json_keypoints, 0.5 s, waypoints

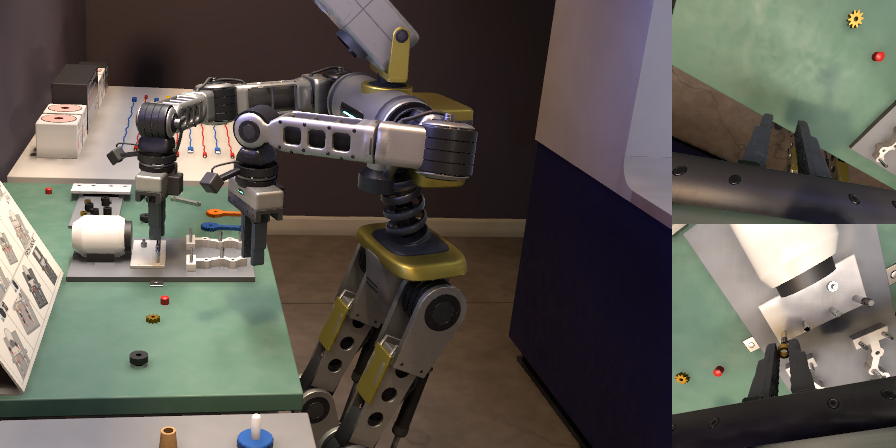R 507 57 982, 0 0 -100, -45 -90 0, 12. L 400 320 1032, 0 0 -100, 14 -99 0, 26. Base. Camera 776 1571 1547, -36 -87 -33, -93 36 7
{"right": {"points": [507.1, 57.5, 1102.0, 514.0, 71.9, 982.0, 499.6, 42.9, 982.1]}, "left": {"points": [400.3, 319.9, 1152.1, 403.1, 296.9, 1032.1, 396.8, 342.6, 1032.1]}, "base": [0.0, 0.0, 0.000]}

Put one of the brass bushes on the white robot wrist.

{"right": {"points": [506.6, 58.0, 1096.7, 511.1, 67.2, 976.7, 502.0, 48.8, 976.7]}, "left": {"points": [400.3, 319.8, 1152.1, 403.2, 296.8, 1032.1, 396.9, 342.5, 1032.1]}}
